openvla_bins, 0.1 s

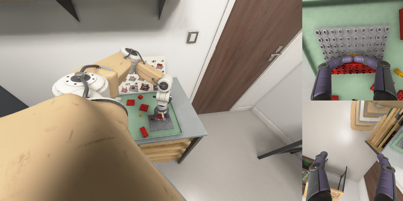R 332 212 63, 0 70 72, -53 -61 59, 126, tips 0 -74 146, 0 74 147. L 65 138 697, 0 70 71, -99 9 -8, 0, tips 0 10 129, 0 -6 129. Base. Head 58 46. Camera 612, 0 -70 -72

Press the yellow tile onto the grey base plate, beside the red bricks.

128 128 128 128 128 128 255 128 128 128 128 128 128 128 128 129 128 128 128 4 128 128 128 128 127 128 128 128 128 128 128
